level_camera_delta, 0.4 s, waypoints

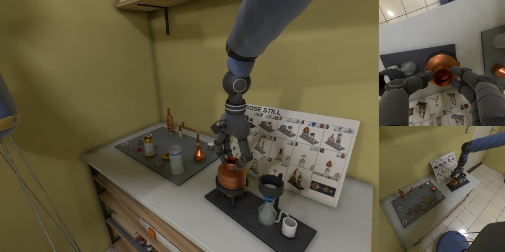R 125 369 565, 0 100 5, -46 -4 88, 35, tips 0 -29 176, 15 29 178, -15 29 178. Base. Camera 535, -2 38 92, 100 5 0

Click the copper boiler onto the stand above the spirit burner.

R500503500500500500485t500522492i500482494m500482494 B500500500
